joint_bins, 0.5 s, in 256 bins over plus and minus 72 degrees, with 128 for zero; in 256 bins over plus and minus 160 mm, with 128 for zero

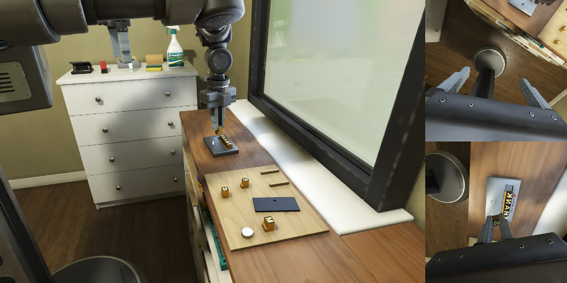R joints 95 12 -112 83 -70 7 63, 565 -124 94, 0 0 -100, 99 13 0, 15. L joints 137 -5 -100 120 -52 32 -138, 315 -35 324, 0 0 -100, 0 -100 0, 110. Torso joints 799. Camera 172 -784 424, 44 78 -45, 87 -50 -2

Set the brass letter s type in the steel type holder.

123 108 124 92 129 137 143 19 128 128 128 128 128 128 128 255 128
